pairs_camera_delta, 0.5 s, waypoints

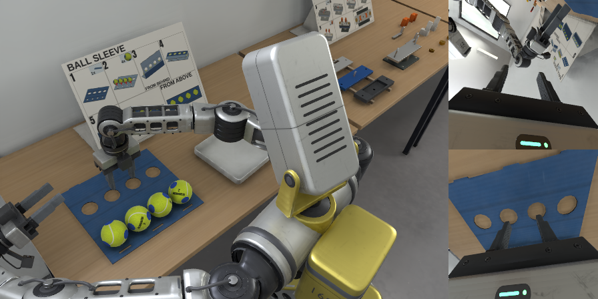R -282 81 1105, -5 71 70, 72 -46 52, 52. L -388 101 903, 67 -64 38, -66 -27 70, 60. Base. Camera 899, 6 -71 -70

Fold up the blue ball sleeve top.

R: position x=-5 y=+21 z=+21 rotation rx=+0.1 ry=+0.5 rz=+0.9 | base forward=+0 left=+0 turn_left=+0.0
